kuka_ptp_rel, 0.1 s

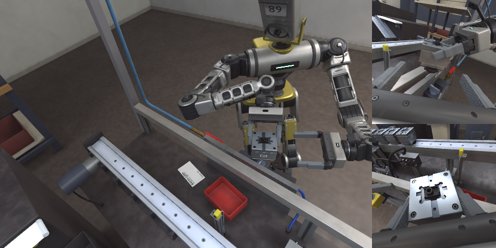R joints 87 44 -72 134 -138 110 88, 459 -177 318, 80 -21 -56, -25 -97 0, 80. L joints 52 2 -23 69 -76 85 -62, 493 -68 303, -25 -96 -9, -97 25 0, 110. Torso joints 361. Camera 962 -363 967, -70 -9 -71, 4 99 -16

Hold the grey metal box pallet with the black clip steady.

R: GRIP(70.0)
